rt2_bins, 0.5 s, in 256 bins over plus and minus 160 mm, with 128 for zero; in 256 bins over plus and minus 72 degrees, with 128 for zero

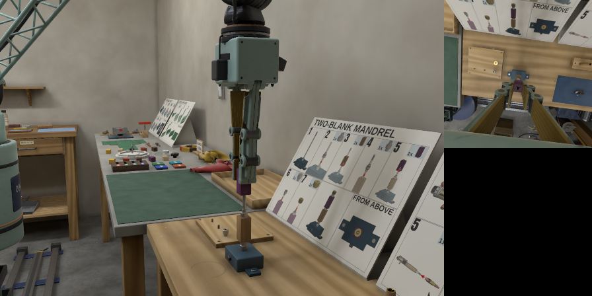R 667 -780 192, 0 0 -100, 1 -100 0, 21. Camera 394 -1458 346, 32 94 -15, 95 -32 0

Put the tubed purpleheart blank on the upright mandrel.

0 128 129 118 128 128 128 238
